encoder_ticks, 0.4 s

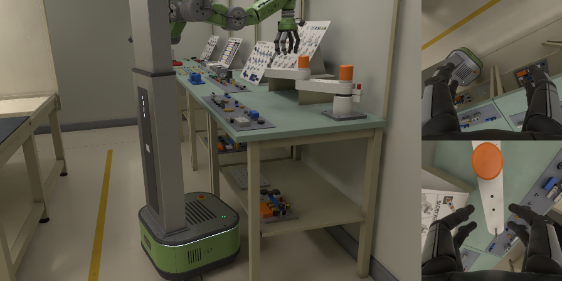R joints 0 -23 86 52 115 154 -79, 474 -197 1049, 0 0 -100, -97 -24 0, 60, tips 18 -38 147, 18 38 146, -18 38 146, -18 -38 147. L joints 100 -26 63 79 110 159 -123, 22 539 992, 0 0 -100, 68 73 0, 126, tips 18 74 147, 18 -74 147, -18 -74 147, -18 74 147. Torso joints 816. Base. Camera -660 -1601 1196, 43 85 -30, 88 -47 -4
2047,1787,3029,2638,3353,3799,1146,60,18,-38,147,18,38,146,-18,38,146,-18,-38,147,3185,1754,2766,2951,3300,3862,647,126,18,74,147,18,-74,147,-18,-74,147,-18,74,147,816,0,0,2048

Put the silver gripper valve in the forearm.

1869,1729,2955,2755,3386,3767,1432,60,18,-38,147,18,38,146,-18,39,146,-18,-39,147,3185,1744,2792,2936,3301,3862,647,126,18,74,147,18,-74,147,-18,-74,147,-18,74,147,812,0,0,2048
